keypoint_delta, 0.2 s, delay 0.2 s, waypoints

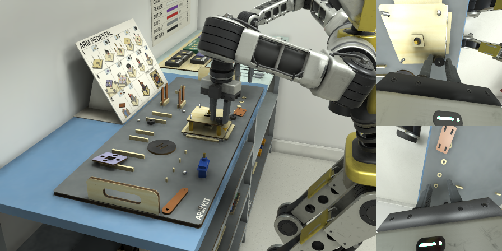R 206 483 1368, 0 100 0, -98 0 -21, 38. L 99 506 1084, 0 100 0, 85 0 -53, 31. Base. Camera 588, 0 44 90, 100 -1 0

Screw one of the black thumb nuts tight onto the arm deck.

R500500500500501499500500500 L500500500505501508496501490 B500500500
